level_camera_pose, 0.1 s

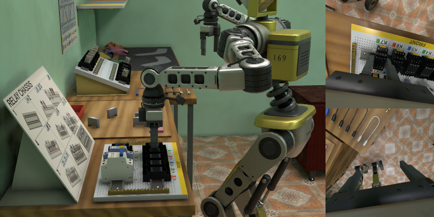R 217 311 2017, 0 100 0, 56 0 83, 110. L -30 471 1228, 0 100 0, 5 0 -100, 32. Base. Camera 515, 0 28 96, 100 1 0
R554578754500600500556500583110 L493618557500600500505500400032 B500500500

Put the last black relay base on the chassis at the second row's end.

L493617557500600500505500400043
